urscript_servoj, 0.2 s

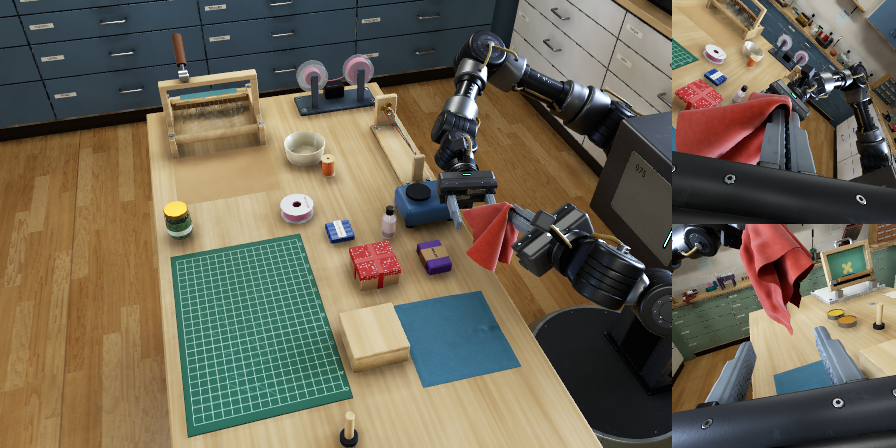R joints 118 29 -122 101 23 9 -70, 584 37 1025, 21 98 -5, 98 -21 0, 60. L joints 134 43 -125 84 13 52 -34, 589 151 1142, 13 -96 -26, -88 -23 41, 2. Torso joints 474. Camera 1067 798 1816, -19 -71 -68, -97 26 0
servoj([2.0582, 0.4999, -2.1370, 1.7606, 0.4007, 0.1605, -1.2144]) # right
rq_move(116) # right
servoj([2.3440, 0.7442, -2.1753, 1.4623, 0.2306, 0.9032, -0.5863]) # left
rq_move(250) # left
set_torso([0.474])

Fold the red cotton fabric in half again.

servoj([2.0280, 0.4997, -2.1219, 1.7495, 0.4348, 0.1513, -1.2339]) # right
servoj([2.4089, 0.7485, -2.1844, 1.4781, 0.1769, 0.8524, -0.5611]) # left
rq_move(246) # left
